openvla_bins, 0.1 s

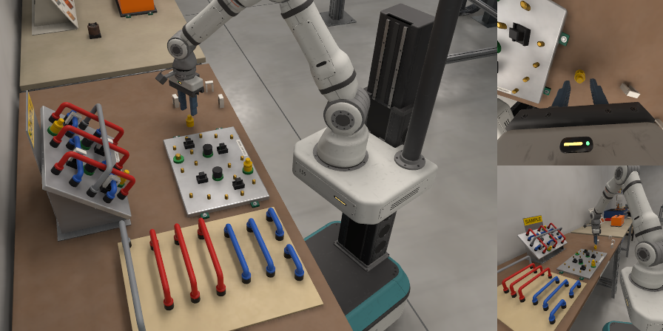R -192 -182 1648, 1 77 64, -74 -42 52, 38. Base. Camera 978, 0 -77 -64

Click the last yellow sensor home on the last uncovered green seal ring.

128 128 128 128 128 128 88 128 128 128
